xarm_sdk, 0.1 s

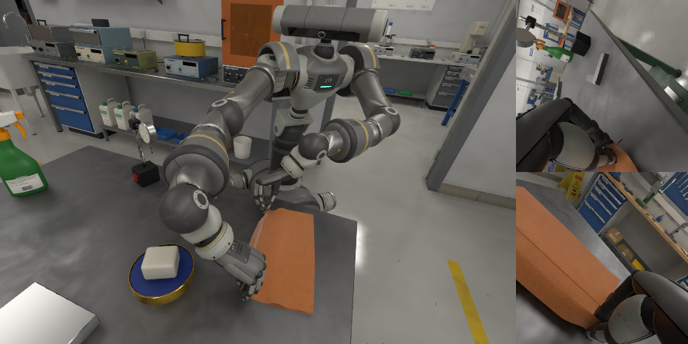R 701 -488 29, 1 1 -100, 54 84 2, 0, tips 12 29 106, 16 41 105, 4 39 106, -11 38 102, -23 40 92. L 506 -359 25, 32 -25 -91, 53 84 -5, 0, tips 13 -32 106, 18 -43 106, 2 -41 107, -11 -38 102, -23 -40 92. Camera 953 -603 453, -76 37 -53, 40 91 6
right.set_servo_cartesian([701.2, -487.7, 29.3, 179.0, 0.0, 147.7])
right.set_gripper_position(0)
right.move_thumb(12.2, 28.8, 106.0)
right.move_index(15.9, 40.6, 104.9)
right.move_middle(4.1, 39.2, 106.0)
right.move_ring(-10.9, 38.3, 102.3)
right.move_little(-22.8, 39.9, 91.6)
left.set_servo_cartesian([506.3, -359.4, 24.9, -177.1, 24.0, 148.8])
left.set_gripper_position(0)
left.move_thumb(12.6, -32.3, 105.7)
left.move_index(18.2, -43.4, 105.8)
left.move_middle(2.3, -41.2, 106.7)
left.move_ring(-10.6, -38.3, 101.7)
left.move_little(-23.1, -40.0, 92.0)

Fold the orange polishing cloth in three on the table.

right.set_servo_cartesian([702.7, -485.6, 32.7, 179.0, 0.4, 147.7])
right.move_thumb(14.3, 51.3, 97.8)
right.move_index(16.2, 31.5, 101.5)
right.move_middle(3.7, 33.8, 103.5)
right.move_ring(-10.9, 38.2, 102.3)
right.move_little(-22.6, 39.9, 91.6)
left.set_servo_cartesian([507.2, -357.0, 28.8, -177.0, 23.9, 148.8])
left.move_thumb(13.3, -44.5, 101.7)
left.move_index(17.4, -37.9, 103.3)
left.move_middle(3.3, -36.2, 103.9)
left.move_ring(-10.6, -38.6, 101.7)
left.move_little(-23.0, -39.9, 92.0)
